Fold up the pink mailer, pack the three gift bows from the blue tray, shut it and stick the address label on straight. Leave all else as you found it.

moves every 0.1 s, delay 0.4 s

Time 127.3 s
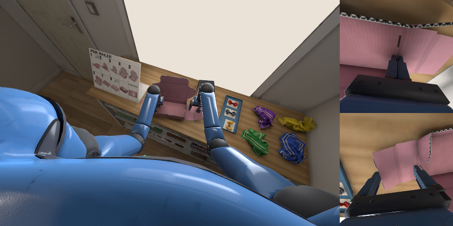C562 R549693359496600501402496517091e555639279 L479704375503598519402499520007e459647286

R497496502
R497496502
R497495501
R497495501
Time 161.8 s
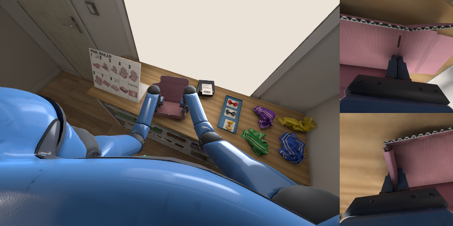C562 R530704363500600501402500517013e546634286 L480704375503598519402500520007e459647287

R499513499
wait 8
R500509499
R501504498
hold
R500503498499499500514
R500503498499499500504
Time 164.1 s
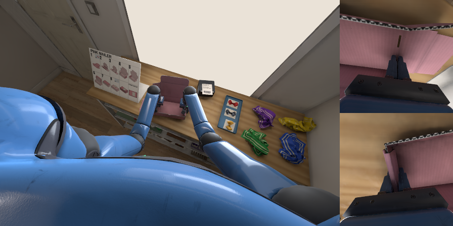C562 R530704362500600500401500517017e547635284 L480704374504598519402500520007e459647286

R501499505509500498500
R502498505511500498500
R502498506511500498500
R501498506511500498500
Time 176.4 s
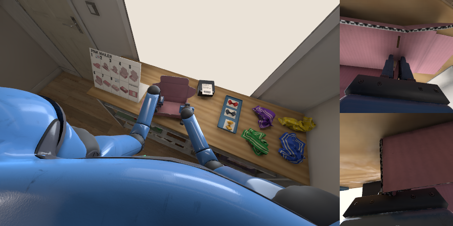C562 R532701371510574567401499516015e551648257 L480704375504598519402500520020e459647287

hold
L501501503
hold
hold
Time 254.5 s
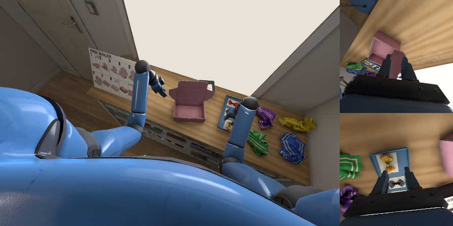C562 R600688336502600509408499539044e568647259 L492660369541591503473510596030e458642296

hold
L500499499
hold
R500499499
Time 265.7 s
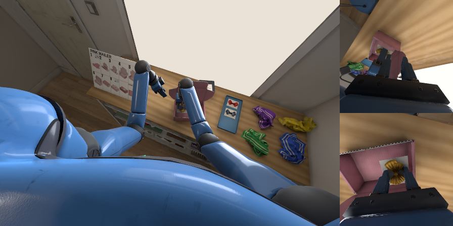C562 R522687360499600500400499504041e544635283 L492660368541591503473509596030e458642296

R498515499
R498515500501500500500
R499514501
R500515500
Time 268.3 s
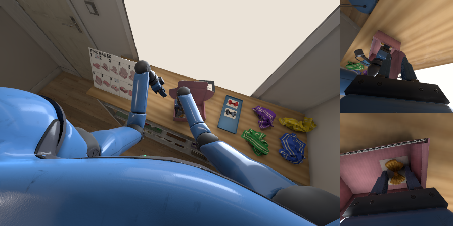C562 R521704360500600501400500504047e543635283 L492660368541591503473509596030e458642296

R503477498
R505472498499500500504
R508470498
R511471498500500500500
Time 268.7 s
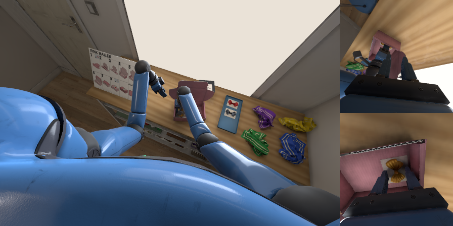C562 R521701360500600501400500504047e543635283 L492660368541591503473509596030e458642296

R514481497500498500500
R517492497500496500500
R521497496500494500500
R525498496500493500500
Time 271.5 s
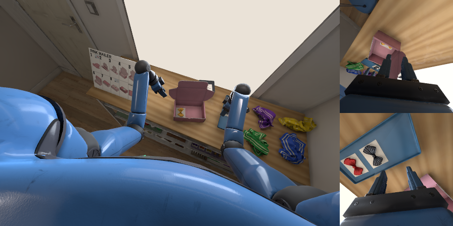C562 R596687352499600500438500421054e572639277 L492660368541591503473509596030e458642297

R514516506501491500500
R507517503501494499500
R502518501
R500517500
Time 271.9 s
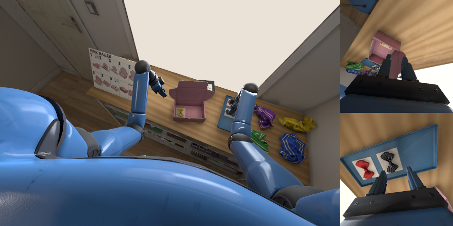C562 R611693357499600500454499411052e580631285 L492660368541591503473509596030e458642296

R499513500
R499508500
R500504500
hold
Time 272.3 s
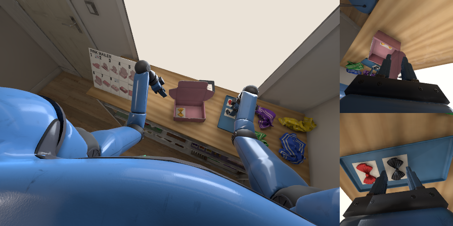C562 R614700359499600500461500408051e582630287 L492660368541591503473509596030e458642296

R500500500
hold
hold
R500500500500499500497
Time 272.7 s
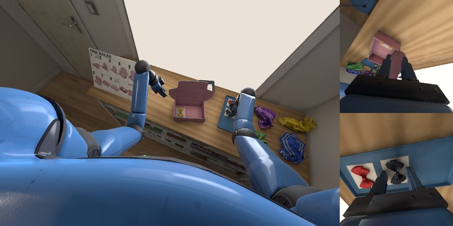C562 R614704359500600500461500408051e582629287 L492660368541591503473509596030e458642296

hold
hold
R500500499500500500497
hold
R500500500500500500497
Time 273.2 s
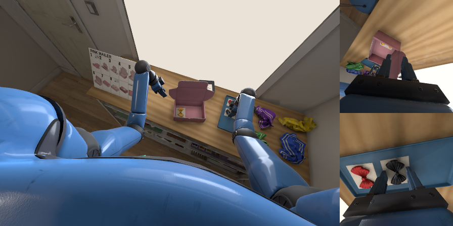C562 R614704359500600500462500408048e582629287 L492660368541591503473509596030e458642296

hold
R500500500500500500497
hold
hold
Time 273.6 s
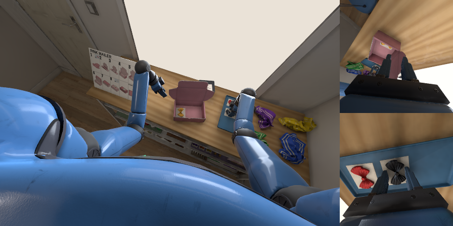C562 R614704359500600500462500408042e582629287 L492660368541591503473509596030e458642296

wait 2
R500497500
R499493500
R499488500
R500483499500501500500
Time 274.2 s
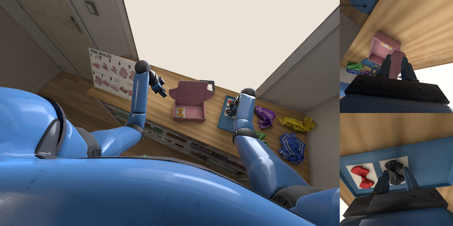C562 R614704359500600500462500408041e582629287 L492660368541591503473509596030e458642296

R499480498500503500500
R496480497500506500500
R488481495500510500500
R480483492500512500500
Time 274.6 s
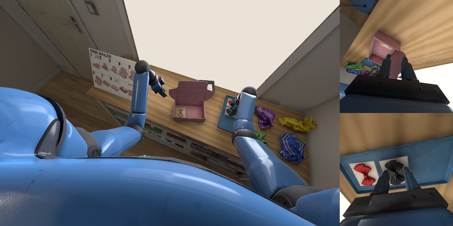C562 R614700359500600500462500408041e581630286 L492660368541591503473509596030e458642296

R474485490500513500500
R470486489500513501500
R468488490499513501500
R468491492499513500500
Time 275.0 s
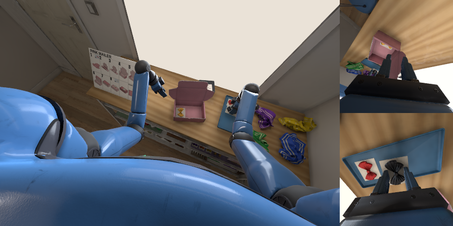C562 R609691356500600501449501414041e578634282 L492660368541591503473509596030e458642296

R471494495500513500500
R475497497500513501500
R478498500500514501500
R480498501500514500500
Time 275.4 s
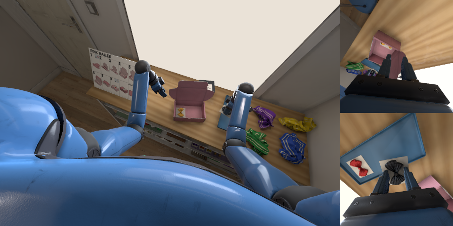C562 R595685352500600501433501426041e571639277 L492660368541591503473509596030e458642297

R481498501500513500500
R481499501500513501500
R481499501499513501500
R481499501499513500500
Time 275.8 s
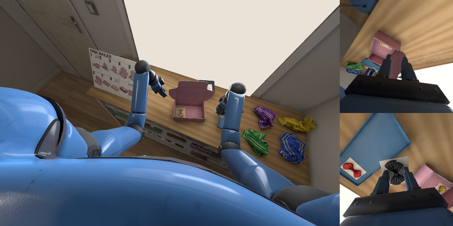C562 R585684352500600501419501442041e567640275 L492660368541591503473509596030e458642296

R481499502500514500500
R481499503500514500500
R480499504500513500500
R478500505500513500500
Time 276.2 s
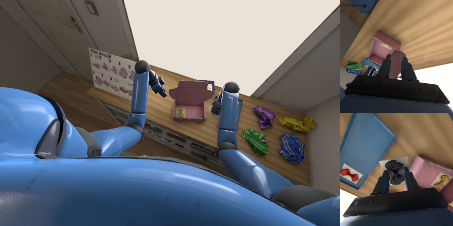C562 R577684352500600500409500459041e564641275 L492660368541591503473509596030e458642296

R476501506501512501500
R476501506501511501500
R474502507500511500500
R473503507500510500500
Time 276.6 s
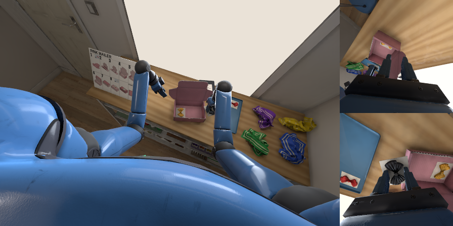C562 R568684354500600500402500479041e561640276 L492660368541591503473509596030e458642296

R477504507500509500500
R481503506500507500500
R487501504500504500500
R492500502500503501500
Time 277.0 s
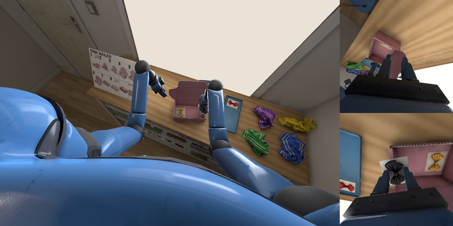C562 R556685357500600501400500496041e557639278 L492660368541591503473509596030e458642296

R497500501
hold
R500500500
hold
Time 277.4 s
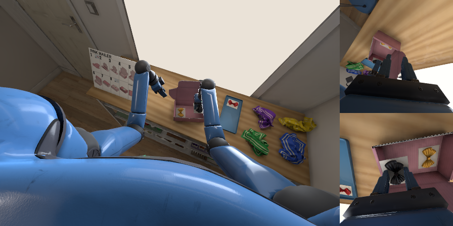C562 R550686359500600500400500504041e555638280 L492660368541591503473509596030e458642296

hold
R500502500
R501504499
R502508499500500499500
R502511500
R501514499500499500500
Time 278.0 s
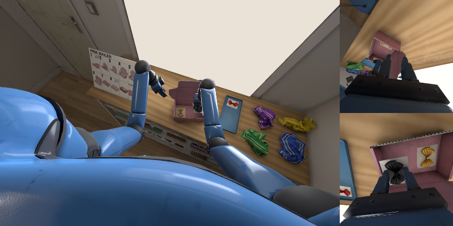C562 R550686359500600501400499504041e555638280 L492660368541591503473509596030e458642296

R501515499
R501515499
R501515500
R501515500
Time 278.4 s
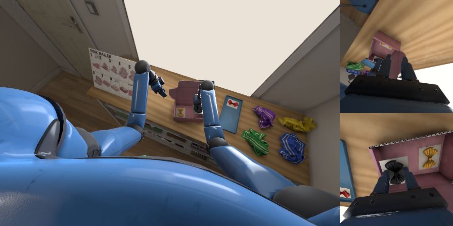C562 R550690359500600500400500504041e555639279 L492660368541591503473509596030e458642296

R501515500
R501514500
R501512500
R500508500
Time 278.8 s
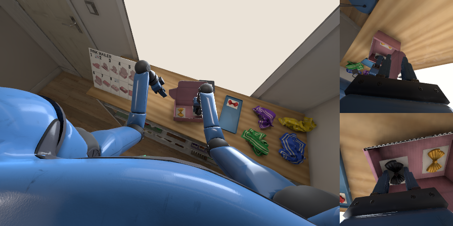C562 R551697358500600500400500503041e555639279 L492660368541591503473509596030e458642296

R500505500
R500502500
hold
R500500500
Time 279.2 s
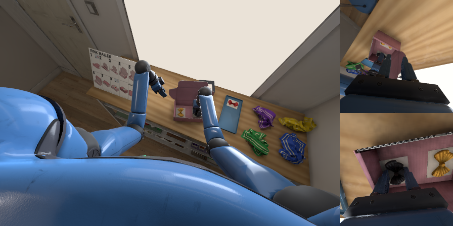C562 R551703358500600500400500504041e555639279 L492660368541591503473509596030e458642296

R500500500500500499500
hold
hold
R499500500500500501506
R499499499
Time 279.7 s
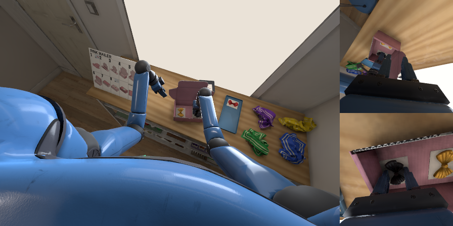C562 R551704359500600500400500503041e555639279 L492660368541591503473509596030e458642296

hold
hold
hold
hold
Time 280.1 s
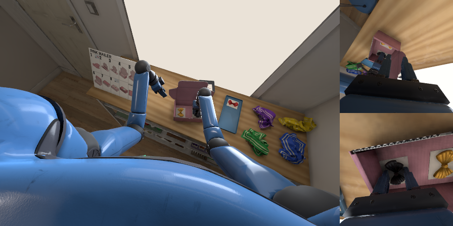C562 R551704359500600500400500503041e555639279 L492660368541591503473509596030e458642296

hold
R500497500
R499493500
R499488499
R499483499
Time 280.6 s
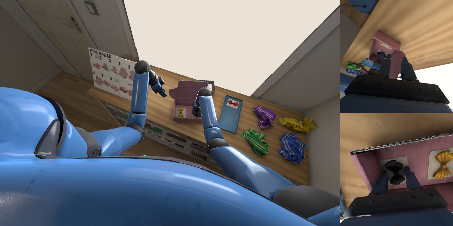C562 R551704358500600500400500503047e555639279 L492660368541591503473509596030e458642296

R500476499
R501470499500501500504
R503469499
R505472498499499500500
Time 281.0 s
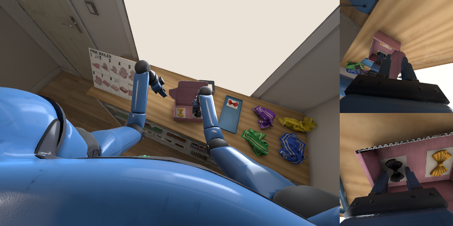C562 R551699358500600501400500503047e555639278 L492660368541591503473509596030e458642296

R510479497499495500500
R515487497500491500500
R523492496500489500500
R530494495500488500500
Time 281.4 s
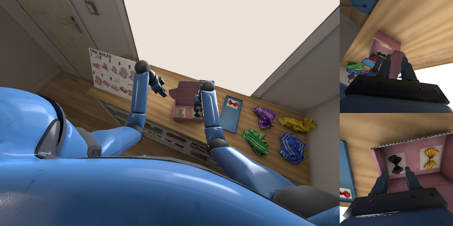C562 R552687358500600501400500504051e555639278 L492660368541591503473509596030e458642296

R534495495500487500500
R536496494500487500500
R535496495500488499500
R533495497500487499500
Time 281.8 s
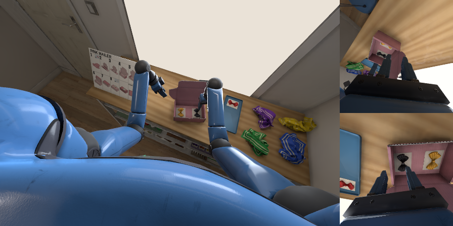C562 R562682356500600501401500488051e559639278 L492660368541591503473509596030e458642296

R530494500500486500500
R529494502500485500500
R530493505500485499500
R530493507500485499500
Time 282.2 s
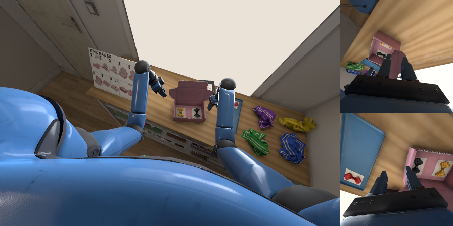C562 R577680355500600501405500468051e564639278 L492660368541591503473509596030e458642296

R530492509500485500500
R529493511500485500504
R528493512500485500500
R526493513500485500500
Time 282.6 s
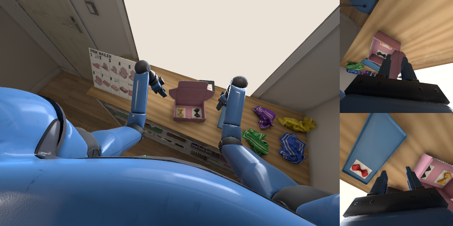C562 R588677356500600501413500450051e569637280 L492660368541591503473509596030e458642296

R525493514500486499500
R525494515500488499497
R525495516500489500500
R524495517501490500500
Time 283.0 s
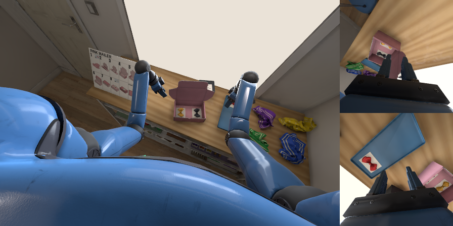C562 R601674361499600500428499431055e575632286 L492660368541591503473509596030e458642296

R523495518501491500500
R521495519500491500500
R517496518500492499500
R514497515501494499500
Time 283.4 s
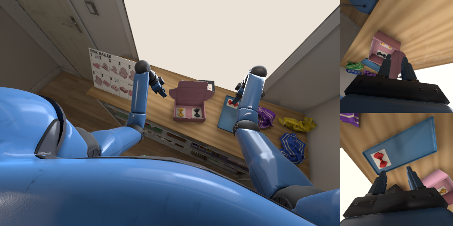C562 R613672369499600500443500418055e583621296 L492660368541591503473509596030e458642296

R509497510501496500500
R506497506
R503499503500499500500
hold
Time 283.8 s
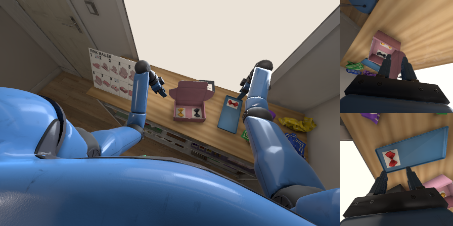C562 R620671376500600500453499412052e588611303 L492660368541591503473509596030e458642296

hold
hold
R499501500 L500501500
R499506499e499510499 L500506500e500507500
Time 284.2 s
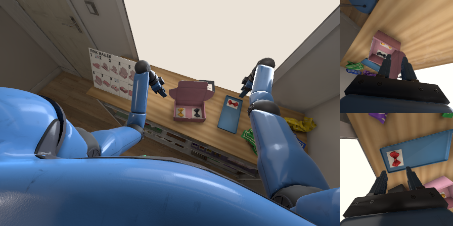C562 R623670379499600500455499410052e590603306 L492660368541591503473509596030e458642296

R500514499e499518499 L500514499e500515500
R500521500e500522499 L500520500e500521500
R501524501e500521500 L500525500e500522499
R500527501e500521501 L500528500e500522497
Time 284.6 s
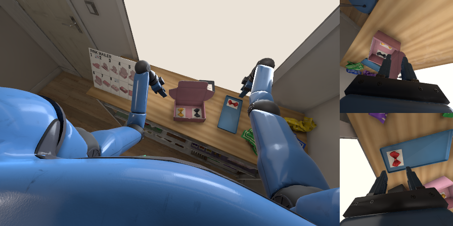C562 R623670379499600500455500410052e590604306 L492660369541591503473509596030e458642296

R500524500e500521500 L500524500e500522499
R500521500e499522500 L500521500e500521500
R500521500e499523499 L500520499e500521500
R500521500e499523499 L500520499e500521500
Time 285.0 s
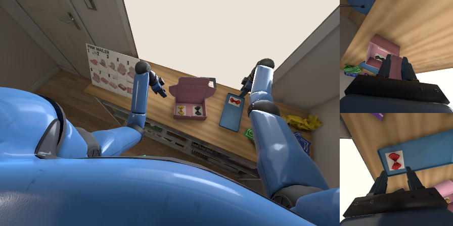C562 R623672379499600500455500410052e590603306 L492662368541591503473509596030e458643296

R500521500e499523499 L500522500e500521500
R500521500e499522499 L500521500e500521500
R500518500e499523499 L499518500e500521501
R500512500e499521499 L499512500e500518502
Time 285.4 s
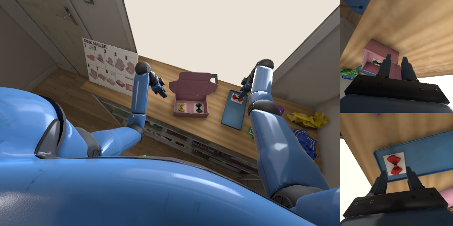C562 R623672379499600500455500410052e590603306 L493661368541591503473509596030e458643296

R500505499 L500505500
hold
hold
hold
